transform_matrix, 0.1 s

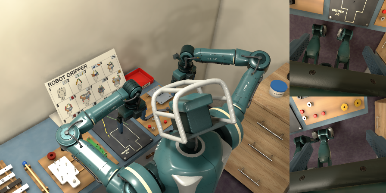R 376 -333 245, 0 0 -100, 0 -100 0, 110. L 353 -4 243, 0 0 -100, 0 -100 0, 110. Base. Camera -395 611 1386, 52 -48 -71, -65 -76 3
right matrix: 1.000 -0.001 0.000 0.376 -0.001 -1.000 0.000 -0.333 0.000 0.000 -1.000 0.245; gripper: 0.110
left matrix: 1.000 0.000 0.001 0.353 0.000 -1.000 0.000 -0.004 0.001 0.000 -1.000 0.243; gripper: 0.110
base: 0.000 0.000 0.000

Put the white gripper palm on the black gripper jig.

right matrix: 1.000 -0.001 0.000 0.376 -0.001 -1.000 0.000 -0.332 0.000 0.000 -1.000 0.245
left matrix: 1.000 0.000 0.001 0.352 0.000 -1.000 0.000 -0.004 0.001 0.000 -1.000 0.244
base: 0.004 -0.006 0.003
